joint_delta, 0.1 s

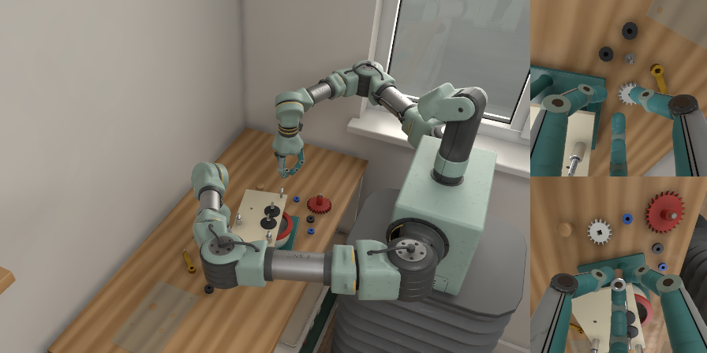R joints 94 45 -95 106 -121 105 58, 485 -221 1046, 0 0 -100, -87 50 0, 13, tips 0 -15 146, 12 7 146, -13 7 146. L joints 85 22 -89 82 -128 107 80, 561 102 1001, 0 0 -100, 59 81 0, 31, tips 0 24 147, 21 -12 146, -20 -12 146. Torso joints 454. Base. Camera 34 899 2039, 33 -69 -64, -90 -43 0

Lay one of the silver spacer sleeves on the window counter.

R444547482469477437455487t500507497i491495495m508495496 L544459490498530519410501t500500500i500500500m500500500
